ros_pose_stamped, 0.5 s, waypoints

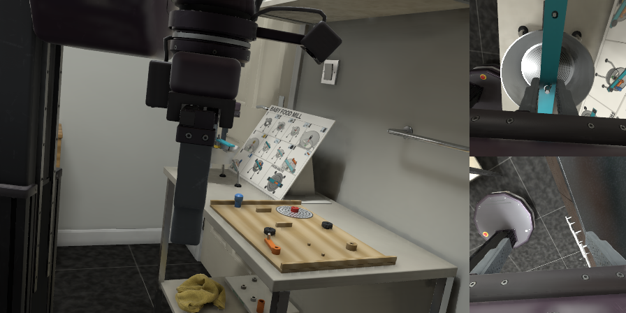R 212 -402 250, 0 0 -100, 0 -100 0, 110. L 245 682 152, 0 0 -100, 92 39 0, 23. Base. Camera 222 -759 360, 6 98 -18, 99 -3 13
right_pose: {position: {x: 0.2119, y: -0.4018, z: 0.2503}, orientation: {x: -1.000, y: 0.000, z: 0.001, w: 0.000}}
right_gripper: {position: 0.1100}
left_pose: {position: {x: 0.2449, y: 0.6817, z: 0.1521}, orientation: {x: -0.551, y: -0.835, z: 0.000, w: 0.002}}
left_gripper: {position: 0.0234}
base: {forward: 0.0000, left: 0.0000, turn_left: 0.000}

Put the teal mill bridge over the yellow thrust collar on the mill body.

right_pose: {position: {x: 0.2118, y: -0.4017, z: 0.2503}, orientation: {x: -1.000, y: 0.000, z: 0.001, w: 0.001}}
left_pose: {position: {x: 0.2442, y: 0.6818, z: 0.1400}, orientation: {x: -0.551, y: -0.835, z: 0.000, w: 0.002}}
left_gripper: {position: 0.0159}
base: {forward: -0.0001, left: 0.0001, turn_left: 0.000}
